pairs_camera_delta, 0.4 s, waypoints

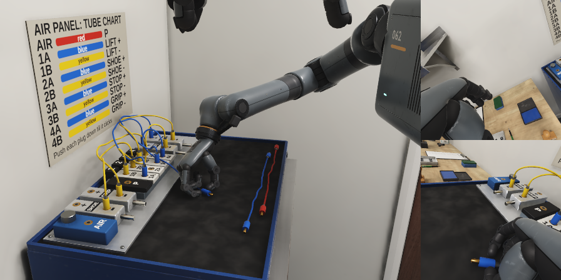R -16 133 938, 27 96 2, -87 25 -41, 6, tips 18 31 107, 25 62 109, 6 44 75, -13 40 67. L 42 -102 304, 0 94 35, 100 0 -1, 96, tips 17 13 122, 29 -106 123, 6 -107 125, -18 -107 121. Base. Camera 453, 0 -94 -35

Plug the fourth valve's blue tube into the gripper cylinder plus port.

R: position x=+0 y=+1 z=+0 grip=-5 thumb thumb_x=+0 thumb_y=+3 thumb_z=+0 index index_x=+0 index_y=-5 index_z=+0 middle middle_x=+0 middle_y=+0 middle_z=+1 ring ring_x=+0 ring_y=+1 ring_z=+0 | L: position x=+0 y=+0 z=+0 | base forward=+0 left=+0 turn_left=+0.0
